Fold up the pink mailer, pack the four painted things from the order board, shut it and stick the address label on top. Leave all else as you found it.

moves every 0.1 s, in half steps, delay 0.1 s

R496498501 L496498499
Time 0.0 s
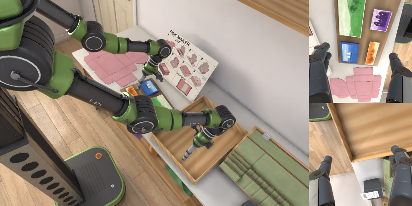C553 R558726356500600501586500551126t500425646i512574647m488574647e492642348 L500726459500600499415500448126t500575645i512426647m488426647e437639447

R493498517503492496500 L498500500501508496500
R487502543505478493500 L500502500502520488500
R482504564506466489500 L502504500503532482500
R478506577506460489500 L504504501505538481500
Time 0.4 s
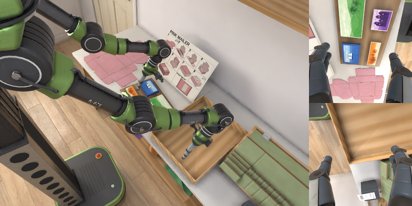C553 R557726360502600503582497557126t500425646i512574647m488574647e490643349 L500726459504600500412503453126t500575645i512426647m488426647e436640446

R477502579508458489500 L506504499505542483500
R475502579508456489500 L506502499506542485500
R472500577507456491500 L507502497506544485500
R468500572505456491500 L503500496506544487500
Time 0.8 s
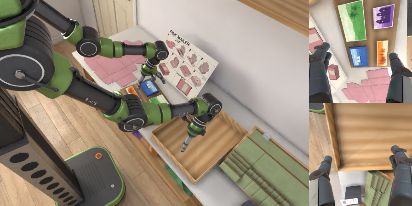C553 R554727374507599508566490575126t500425646i512574647m488574647e483647353 L502727460514599500404513475126t500575645i512426647m488426647e431644444

R465496569505458491500 L501498496506544487500
R461494569505458491500 L499496496508542489500
R457492568505456491500 L495494495507542491500
R455492568505456491500 L495494495507544493500
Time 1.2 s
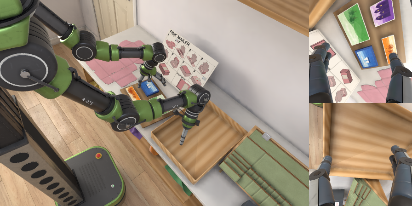C553 R549727386509599513545484588126t500425646i512574647m488574647e475651356 L503727459521598499402521501126t500575645i512426647m488426647e427648441

R456492564505456491500 L493492495507544493500
R454492562503456492500 L493492495509544493500
R453490557503456492500 L489490494511544496500
R447490554503456492500 L486488496510544498500
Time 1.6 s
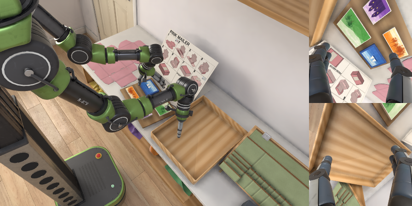C553 R542725397510598517520481596126t500425646i512574647m488574647e467654357 L503726458524597498406524526126t500575645i512426647m488426647e422651439

R445488552501456492500 L485488496510544500500
R444486550502456490500 L482488497512544500500
R455488540501466492500 L484490498510534502500
R472492524 L490492498506520501500
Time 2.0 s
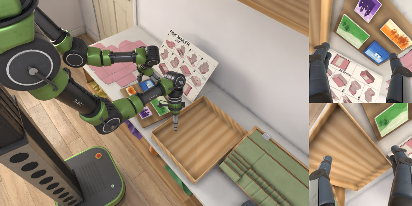C553 R533723406510597521494480598126t500425646i512574647m488574647e459657357 L501724458524597498416522550126t500575645i512426647m488426647e417654437

R488496510500490498500 L496496499
hold
R498500500
hold
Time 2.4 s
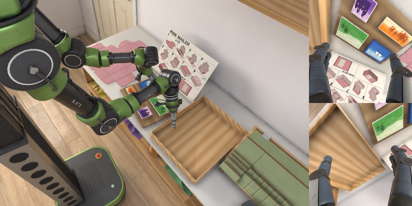C553 R531723408510597522488480597126t500425646i512574647m488574647e457658356 L500723458523597498419520556126t500575645i512426647m488426647e416654436

hold
hold
R496496499 L494496499
R496496499
hold
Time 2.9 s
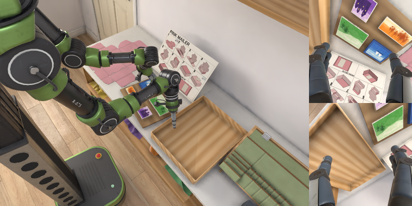C553 R530723408510597522487480597126t500425646i512574647m488574647e456658356 L500723458523597498419520555126t500575645i512426647m488426647e416654436

hold
hold
B500504501
B500512502
R496498501 B501520502
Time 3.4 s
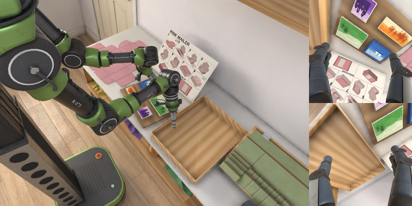C553 R530723408510597522487479597126t500425646i512574647m488574647e456658356 L500723458523597498419520555126t500575645i512426647m488426647e415655436

R493498507500500500500 B501527503
B501534505
L495500503 B501541506
B501547507
